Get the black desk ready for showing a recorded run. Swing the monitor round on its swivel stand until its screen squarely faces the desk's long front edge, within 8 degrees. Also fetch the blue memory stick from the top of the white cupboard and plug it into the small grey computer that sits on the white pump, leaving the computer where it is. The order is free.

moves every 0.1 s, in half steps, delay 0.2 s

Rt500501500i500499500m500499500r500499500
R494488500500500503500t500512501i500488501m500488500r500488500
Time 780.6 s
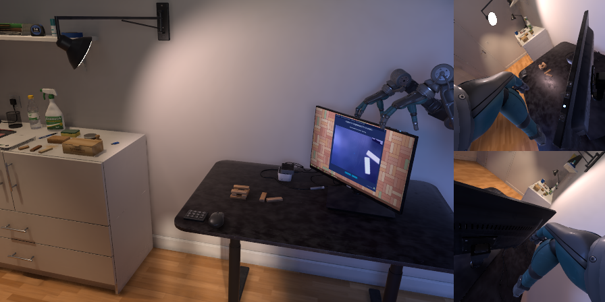C521 R671616667499600500403499523096t515488623i521606624m504606625r487607622e773613669 L662598574500600500598500478096t515512623i521394624m504394625r487393622e716617517

R484468502503500508500t500512501i500486501
R468446502505500515500t500514501i500487500m500488500r500489500
R453430503505500518500t500513500i500488500m500488500r500488500
R441432504506494517500t500513500i500488500m500488500r500488500
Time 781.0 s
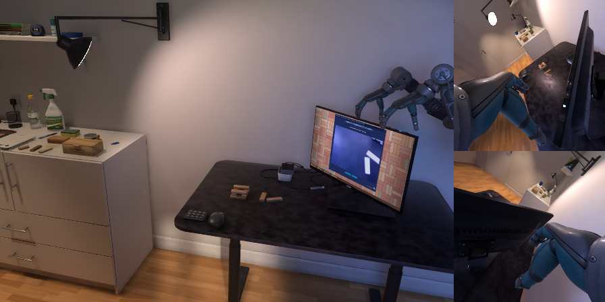C521 R667610667493600502403493523076t515501624i521591625m504594625r488594622e770612670 L662598574500600500598500478096t515512623i521394624m504394625r487393622e716617517

R432446505512486514500t500512500i500488500m500488500r500489500
R435466505519476507500t500504500i500495500m500493500
R443480501523466499500t500502500i500496500m500495500r500495500
R443488501525460494500t500502500m500496500r500495500
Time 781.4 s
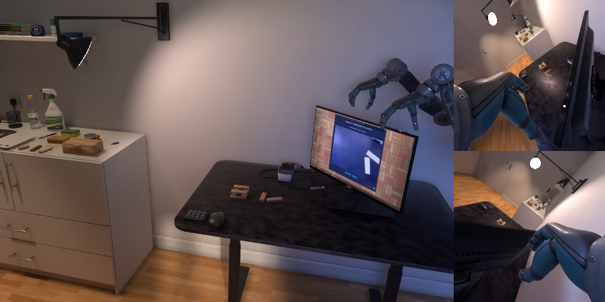C521 R654598668484598509402483512048t515515625i521577625m504579625r488580622e758607672 L662598574500600500598500478096t515512623i521394624m504394625r487393622e716617517

R436492503527458495500t500503500
R434494503527458495500t500505500i500497500r500498500
R435498505527458495500t501514498i500492499m500495499
R441500504525460494500t500501500i500501500m500500499
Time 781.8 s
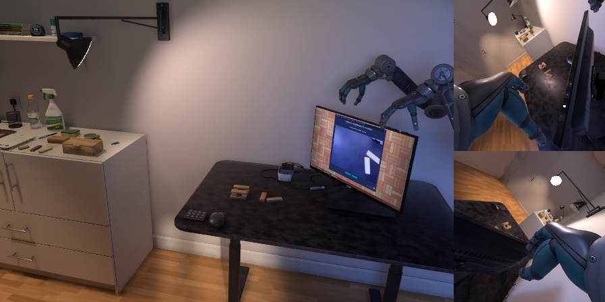C521 R641596669484596523403488480042t515518625i521575625m504575625r488576622e748599676 L662598574500600500598500478096t515512623i521394624m504394625r487393622e716617517

R449504504525462494500m500501500
R458508504520470497500
R463512507511482497500t500497500
R468520511504492498500
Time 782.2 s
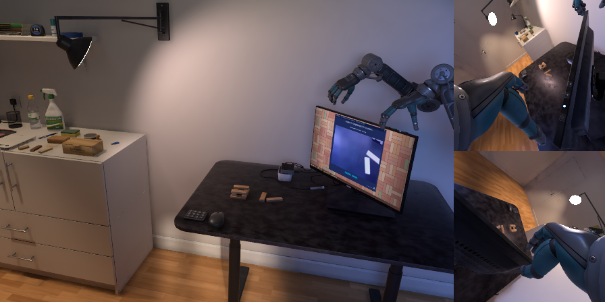C521 R629597670480591535411498454040t515520624i521575625m504575625r488576622e739592676 L662598574500600500598500478096t515512623i521394624m504394625r487393622e716617517

R471530513
R478540515
R486544515501500501500
R491544516
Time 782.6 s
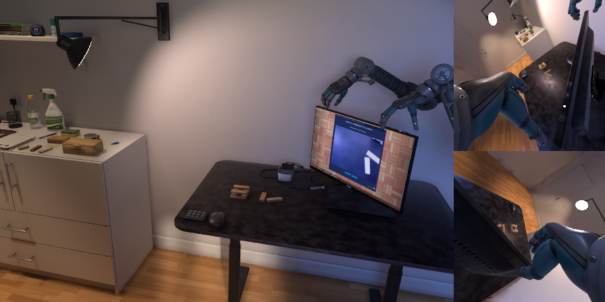C521 R623603673480591536413500451042t515518624i521575625m504575625r488576622e736592675 L662598574500600500598500478096t515512623i521394624m504394625r487393622e716617517

R492542514
R495530509
R497514503
hold
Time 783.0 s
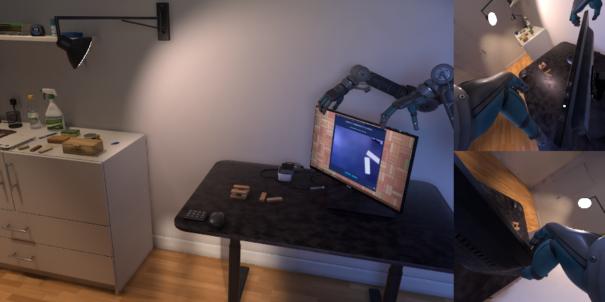C521 R622611675479591537413500451042t515518624i521575625m504575625r488576622e737593674 L662598574500600500598500478096t515512623i521394624m504394625r487393622e716617517

hold
Rt500501500i500499500m500499500r500498500
Rt500505500i500495500m500495500r500495500
Rr500494500
Rt500505500i500495500m500495500r500495500
Rt500504500i500495500m500495500r500494500
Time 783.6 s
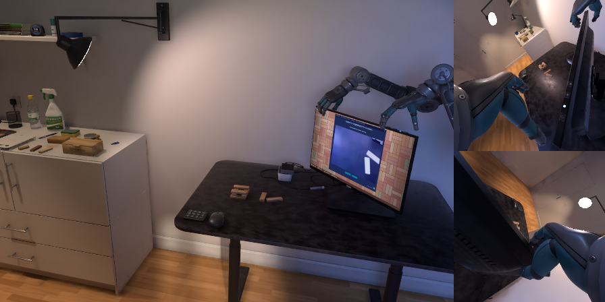C521 R621611676479591537413500451036t515521624i521572625m504572625r488572622e737593674 L662598574500600500598500478096t515512623i521394624m504394625r487393622e716617517

Rt500504500i500495500m500495500r500494500
Rt500504500i500495500m500495500r500494500
Rt500504500i500495500m500495500r500494500
Rt500504500i500495500m500495500r500499500
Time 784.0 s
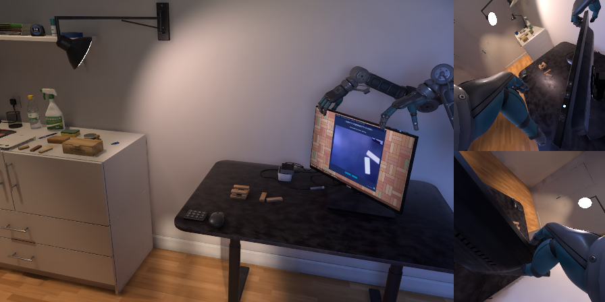C521 R621611676479591537413500451025t515526624i521566625m504566625r488565622e737593674 L662598574500600500598500478096t515512623i521394624m504394625r487393622e716617517

Rt500504500i500494500m500500499
R501500501t500504500i500499500m500501500
Rt500505500
Rt500505500
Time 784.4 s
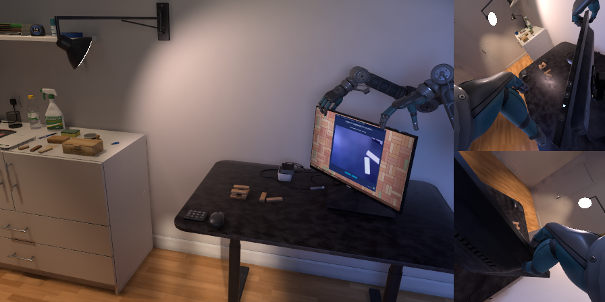C521 R621611675479591537413500451016t515532624i521562626m504563625r488563622e737593674 L662598574500600500598500478096t515512623i521394624m504394625r487393622e716617517

Rt500505500
Rt500502499i500495499m500499500r500499499
Rt500507497i500492498m500497499r500498499
Rt501512496i499490497m500496499
Rt501512496m500496498
Rt501512496m500497499
Ri500491497
hold
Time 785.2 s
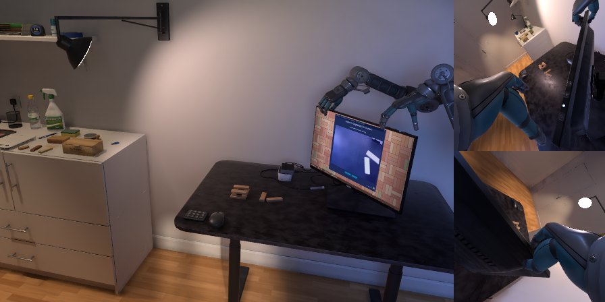C521 R621611676479591537413500451012t515535624i521562626m504562625r487562621e737593674 L662598574500600500598500478096t515512623i521394624m504394625r487393622e716617517

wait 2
R494500494500496500500
R487498485500488500500
R478498471500480500500
R469498460500474500500
R466498451497468500500
R467498447497464500500
